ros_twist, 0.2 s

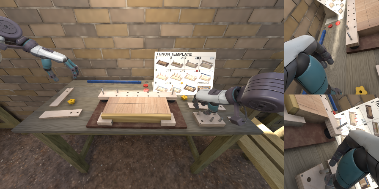R 657 -239 67, 29 -21 -93, 73 68 7, 11, tips 21 36 153, 23 80 155, 9 54 93. L 690 529 175, 1 0 -100, -57 82 0, 68, tips 21 -14 153, 29 -102 155, 6 -102 155. Camera 264 13 423, 79 12 -60, 15 -99 0

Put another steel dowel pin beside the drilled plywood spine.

right_twist: {linear: {x: -0.002, y: -0.003, z: -0.047}, angular: {x: 0.00, y: 0.00, z: 0.00}}
right_gripper: {position: 0.011}
right_thumb: {thumb_x: 0.000, thumb_y: 0.000, thumb_z: 0.000}
right_index: {index_x: 0.000, index_y: 0.000, index_z: 0.000}
right_middle: {middle_x: 0.000, middle_y: 0.000, middle_z: 0.000}
left_twist: {linear: {x: 0.000, y: 0.000, z: 0.000}, angular: {x: 0.00, y: 0.00, z: 0.00}}
left_gripper: {position: 0.068}
left_thumb: {thumb_x: 0.000, thumb_y: 0.000, thumb_z: 0.000}
left_index: {index_x: 0.000, index_y: 0.000, index_z: 0.000}
left_middle: {middle_x: 0.000, middle_y: 0.000, middle_z: 0.000}
